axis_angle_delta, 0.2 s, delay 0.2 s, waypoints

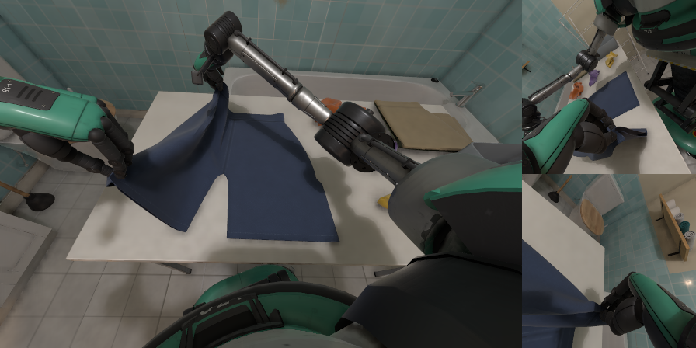R 707 -100 129, 27 -31 -91, 78 63 1, 0, tips 16 33 124, 21 48 125, 3 47 126, -12 48 122, -27 49 109. L 359 124 226, -2 0 -100, 12 99 0, 0, tips 16 -42 124, 22 -56 126, 2 -53 127, -13 -47 122, -27 -49 110. Base. Head -20 49. Camera 132 -27 468, 51 -23 -83, -34 -94 5

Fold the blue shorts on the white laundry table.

right position: 1.2 3.3 0.0; rotation: 0.10 0.06 -0.99 2.5; thumb: 0.5 4.2 -2.3; index: -0.3 -2.4 -1.3; middle: 0.2 -1.2 -0.7; ring: 0.0 0.1 0.0; little: 0.0 0.0 0.0
left position: 1.1 3.0 0.0; rotation: -0.07 -0.25 -0.97 2.1; thumb: 0.6 -4.0 -2.5; index: -0.2 2.4 -1.2; middle: 0.3 1.5 -0.8; ring: 0.0 0.0 0.0; little: 0.0 0.0 0.0
base: -1.0 -2.4 -0.5
head: -0.7 -0.2
